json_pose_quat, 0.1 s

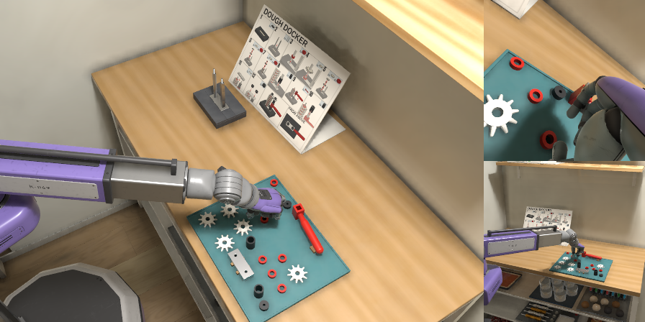R 590 -477 45, 0 0 -100, 91 -42 0, 16, tips 17 24 104, 17 73 105, 6 36 86, -9 31 78, -18 32 70. Base. Camera 29 -940 1172, 45 44 -78, 70 -71 0
{"arm": {"position": [0.590, -0.477, 0.045], "rotation": [0.002, -0.842, -0.540, -0.001], "gripper": 0.016, "thumb": [0.017, 0.024, 0.104], "index": [0.017, 0.073, 0.105], "middle": [0.006, 0.036, 0.086], "ring": [-0.009, 0.031, 0.078], "little": [-0.018, 0.032, 0.070]}, "base": [0.000, 0.000, 0.000]}

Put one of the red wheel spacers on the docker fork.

{"arm": {"position": [0.590, -0.479, 0.043], "rotation": [0.001, -0.879, -0.476, 0.002], "gripper": 0.015, "ring": [-0.009, 0.031, 0.077], "little": [-0.018, 0.032, 0.071]}}
